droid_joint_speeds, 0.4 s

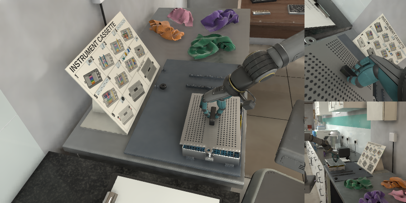R joints 9 -3 54 116 -28 39 49, 380 263 88, -1 -4 -100, 97 23 -2, 11, tips 15 28 104, 19 50 105, 5 52 105. Torso joints 481. Base. Camera 189 779 642, 48 -57 -67, -82 -56 -11

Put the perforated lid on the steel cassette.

[0.00, 0.02, 0.01, -0.03, -0.03, 0.05, 0.01, 1.00, -0.003, 0.000, -0.001, 0.000, -0.004, -0.004, 0.000, 0.000, 0.000, 0.000, 0.000, 0.000, 0.000]
